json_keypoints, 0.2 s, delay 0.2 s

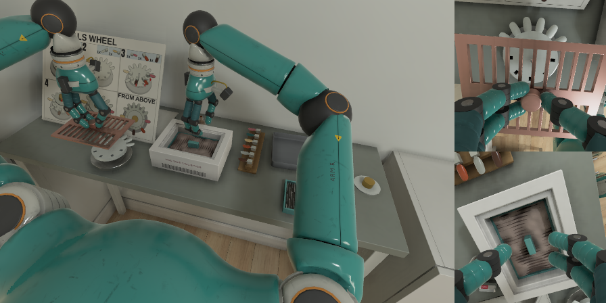R 486 66 935, 0 0 -100, -97 25 0, 38, tips 0 -28 145, 12 27 146, -12 27 146. L 385 323 947, 0 0 -100, 4 -100 0, 11, tips 0 18 145, 12 -9 146, -12 -11 146. Base. Camera -19 -130 1326, 73 17 -67, 28 -96 6
{"right": {"points": [486.3, 66.1, 1055.4, 514.4, 58.9, 935.5, 458.6, 73.3, 935.4], "thumb": [0.0, -28.1, 145.1], "index": [11.5, 26.8, 146.5], "middle": [-11.5, 26.7, 146.5]}, "left": {"points": [386.0, 322.5, 1067.2, 386.1, 307.3, 947.2, 384.8, 337.9, 947.2], "thumb": [0.0, 17.8, 144.9], "index": [11.5, -9.1, 145.8], "middle": [-11.5, -10.8, 146.3]}, "base": [0.0, 0.0, 0.000]}

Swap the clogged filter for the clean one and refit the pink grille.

{"right": {"points": [495.3, 92.1, 1046.2, 524.3, 90.2, 926.2, 466.2, 94.4, 926.2], "thumb": [0.0, -28.4, 145.2], "index": [11.5, 26.9, 146.4], "middle": [-11.5, 27.0, 146.4]}, "left": {"points": [386.2, 322.2, 1067.5, 386.0, 312.3, 947.5, 385.2, 332.3, 947.5], "thumb": [0.0, -2.4, 136.0], "index": [11.5, 5.2, 138.9], "middle": [-11.5, 6.5, 138.5]}}
